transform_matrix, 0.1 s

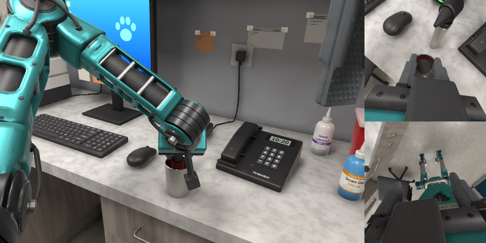R 344 42 377, 0 0 -100, 0 -100 0, 94. L 353 488 109, 16 71 -69, 97 -24 -3, 34. Camera 187 -40 423, 29 88 -39, 95 -30 2
right matrix: 1.000 0.001 -0.001 0.344 0.001 -1.000 0.000 0.042 -0.001 0.000 -1.000 0.377; gripper: 0.094
left matrix: 0.185 0.970 0.159 0.353 0.664 -0.243 0.707 0.488 0.724 -0.025 -0.689 0.109; gripper: 0.034

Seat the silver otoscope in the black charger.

right matrix: 1.000 0.001 0.000 0.344 0.001 -1.000 0.000 0.042 0.000 0.000 -1.000 0.378
left matrix: 0.240 0.942 0.233 0.354 0.639 -0.335 0.693 0.492 0.731 -0.017 -0.682 0.133
